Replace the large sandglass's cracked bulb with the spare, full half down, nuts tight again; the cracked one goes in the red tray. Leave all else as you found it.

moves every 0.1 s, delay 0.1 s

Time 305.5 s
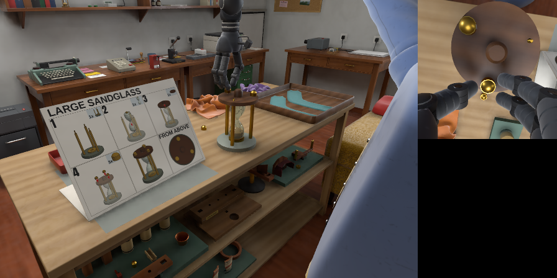C526 R520564503500600500426500432027t500475676i515524678m485524678e630467512

R501499498500546500500e500501501
R500499498500545500500e501494495
R500498497500546500500e500497498
R500498497500547500500e500504503
R500499499500539500500e501498498
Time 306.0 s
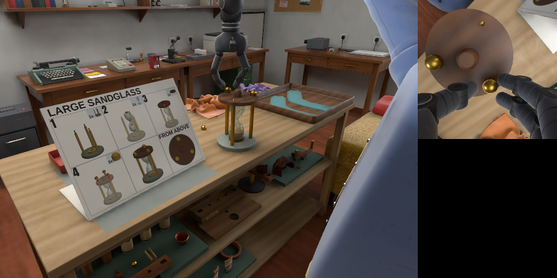C526 R520564503500600500401500512027t500475676i515524678m485524678e630466511

R500500499500530500500e501488489
R500500497500517500500e501486489
R500503497e501492494
R500505498
R500506499
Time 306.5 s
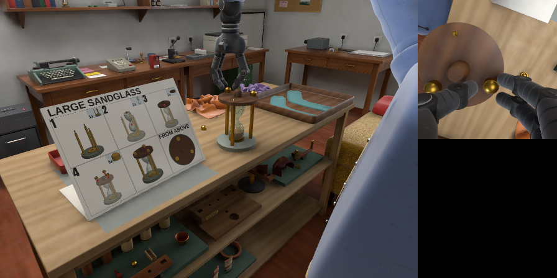C526 R520565503501600500412501547027t500475676i515524678m485524678e630461507

R500504499
R500502499
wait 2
Rt500503500i500496500m500497500
Rt500505500i500494500m500495500
Rm500495500
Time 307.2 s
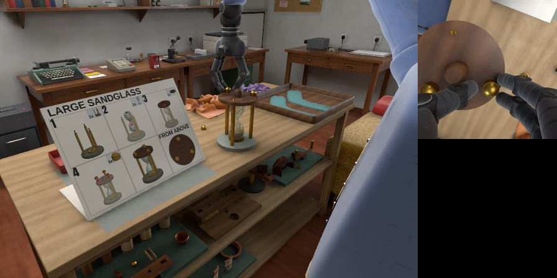C526 R520567503500600500412501547026t500475676i515523678m485523678e630463508

Rt500505500i500494500m500500499
Rt500504500i500499499m500501499
Rt500504500i500499499
Rt500504500
Rt500505500
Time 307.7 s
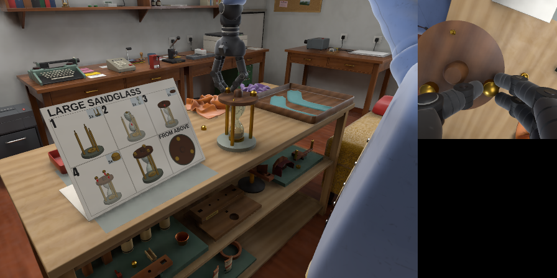C526 R520567503500600500412500547015t500484677i515519678m485523678e630463508

Rt500502499i500497499m500498500
Rt500506497i500493498m500494499
Rt500511494i500488496m500490497
Rt500513494m500489496
Ri500488496
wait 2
R501498499500493500500m500491497
R501498499500484500500e501497498
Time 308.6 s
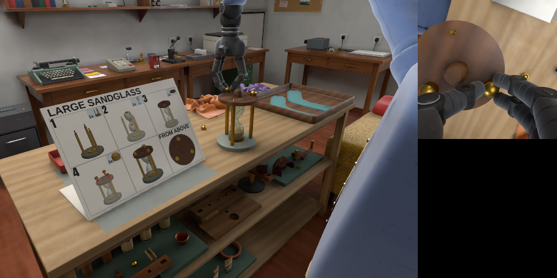C526 R520567503500600500412501547011t500485676i515517678m485520677e630463508

R501498500500474500500
R501498500501467500500e501495495
R501498500501464500500
R501498500500463500500e501494494
R500498500500464500500
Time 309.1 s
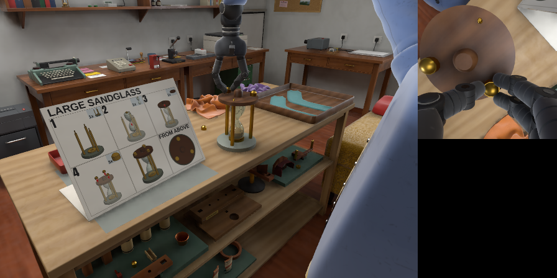C526 R521567503500600500400500500011t500485676i515517678m485520677e630460506

R500498500500464500500e500494494
R500498500500463500500
R499498499500463500500e500506506
R499498499500464500500
R499498500500464500500
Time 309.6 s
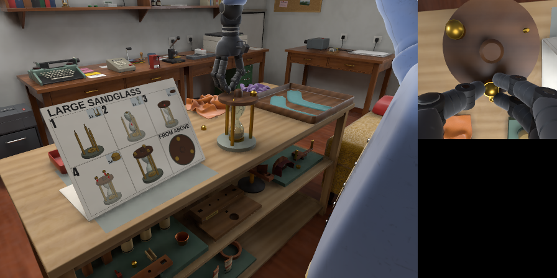C526 R521567504500600500422500437011t500485676i515517678m485520677e630458504

R499498499500463500500
R499498499500463500500
R499498499500464500500e500505505
R499498499501464500500
R499498499500463500500
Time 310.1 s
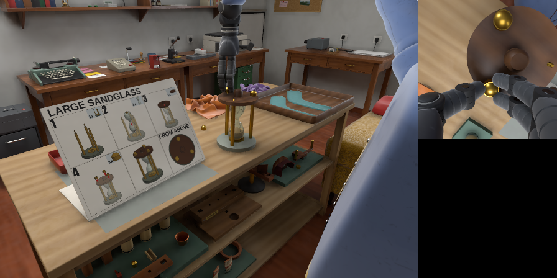C526 R520567505500600500479500402010t500485676i515516678m485519677e629458503

R500498498500463500500
R500499498500463500500e500504504
R500499498500464500500e500508508
R499499498500464500500
R499499497500463500500
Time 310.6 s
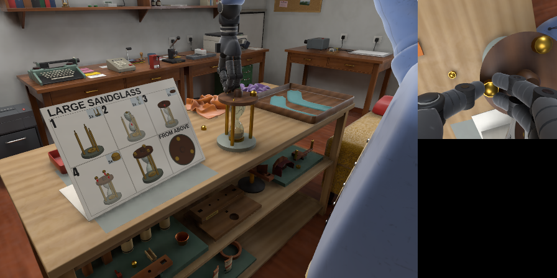C526 R519567505500600500546500411010t500485676i515516678m485519677e629458504

R499499497500463500500
R500499497500464500500e499506506
R500499497500464500500
R500499497500464500500
R500499496500463500500
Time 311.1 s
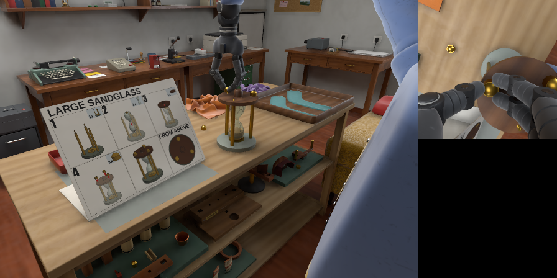C526 R519567505500600500591500460010t500485676i515516678m485519677e628458504

R500499496500463500500e498503503
R501499497500464500500e499508508
R501499497500463500500
R501499496500463500500
R501498496501464500500
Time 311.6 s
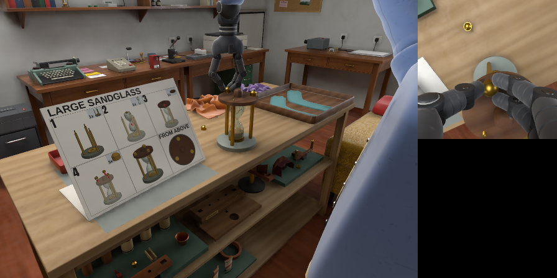C526 R518567504499600499596501527010t500485676i515516678m485518677e628458504

R501498497501464500500e499501501
R501498497500463499500e499507506
R502499498500463499500
R502499497500464500500t500513495m500495499
R502498497500464500500
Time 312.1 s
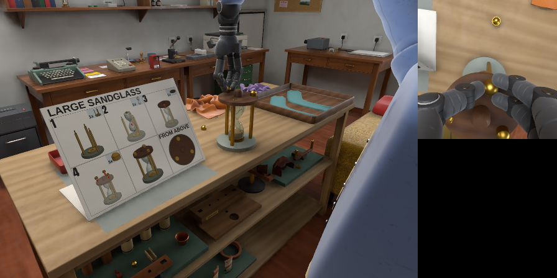C526 R518567503500600500558500582009t500485676i515516678m485517676e628458503

R502498498500463500500e500493493
R502499498500463500500e500499500
R501498498500465500500e501507507
R501499500500472500500t500510496i500489496m500493498
R501499500500479500500
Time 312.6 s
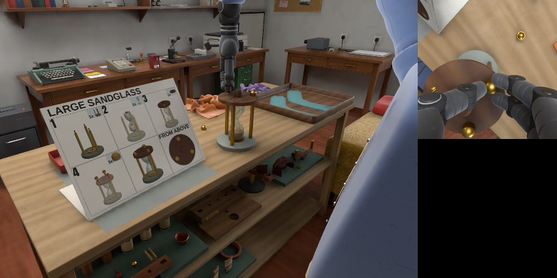C526 R519566502500600499494501600006t500488675i515515678m485518677e629456502

R500499499501489500500t500505498i500492497m500497499
Rt500502499i500496498m500501500
R500500499500500500500t500501500
hold
Ri500497499
